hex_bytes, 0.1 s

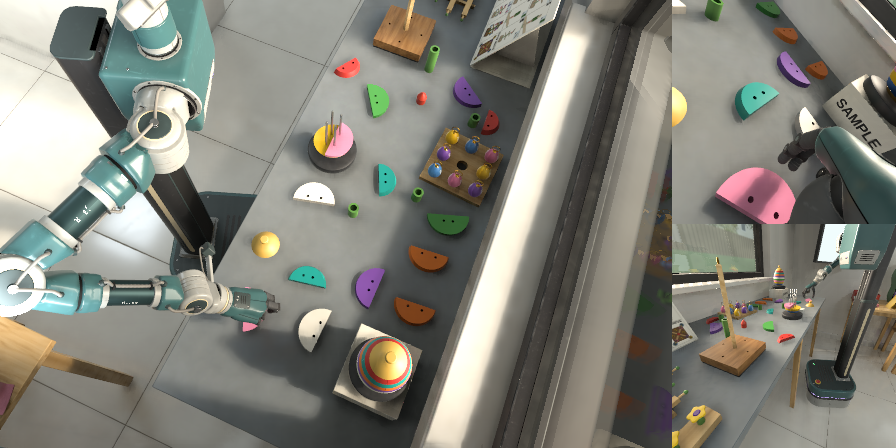R -153 1219 280, -2 100 0, 100 2 1, 66, tips 15 7 124, 24 87 126, 7 87 125, -10 40 66, -21 39 60. Base. Camera 2061, 3 93 38, 100 -4 0

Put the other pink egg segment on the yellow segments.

80080781C800800800510800800800800800800800800800800800800800800800800800800
